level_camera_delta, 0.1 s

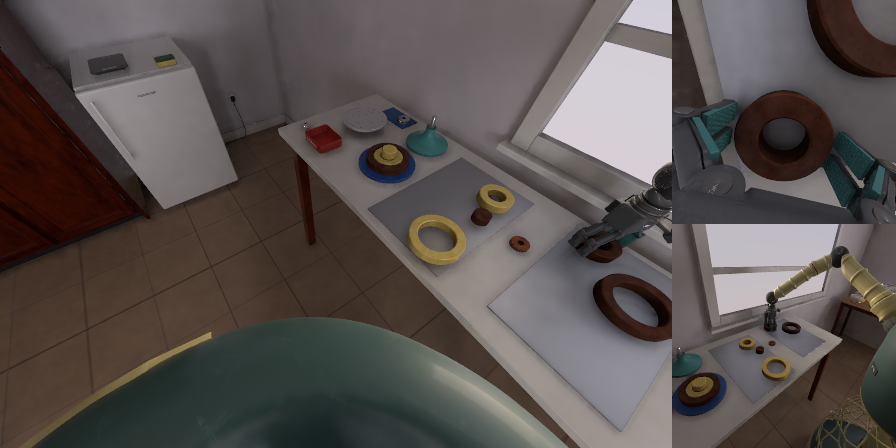R 695 584 390, 0 100 0, -97 0 -23, 112. Camera 601, 0 79 62, 100 0 0

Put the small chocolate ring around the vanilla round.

R500500500500500499460
